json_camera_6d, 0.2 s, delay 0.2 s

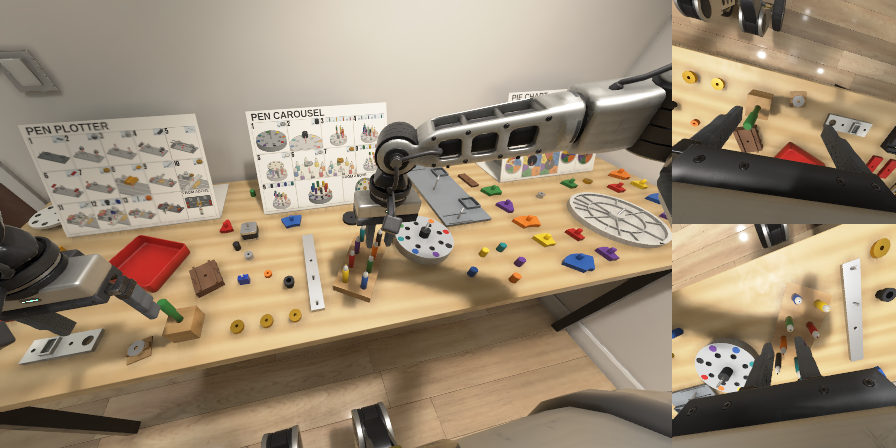R 91 35 480, 0 70 71, -99 8 -8, 30. L -351 145 346, 0 71 71, -98 15 -15, 110. Base. Head -12 45. Camera 1270, 0 -71 -71
{"right": {"position": [0.091, 0.035, 0.480], "rotation": [0.114, 0.706, -0.699, -0.993, 0.083, -0.078], "gripper": 0.030}, "left": {"position": [-0.351, 0.145, 0.346], "rotation": [0.209, 0.693, -0.690, -0.978, 0.148, -0.148], "gripper": 0.110}, "base": [0.000, 0.000, 0.000], "head": [-0.210, 0.787]}

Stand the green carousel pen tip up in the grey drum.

{"right": {"position": [0.079, 0.052, 0.484], "rotation": [0.113, 0.704, -0.701, -0.994, 0.079, -0.081], "gripper": 0.030}, "left": {"position": [-0.351, 0.146, 0.346], "rotation": [0.209, 0.693, -0.690, -0.978, 0.148, -0.147], "gripper": 0.110}, "base": [0.000, 0.000, 0.000], "head": [-0.209, 0.787]}
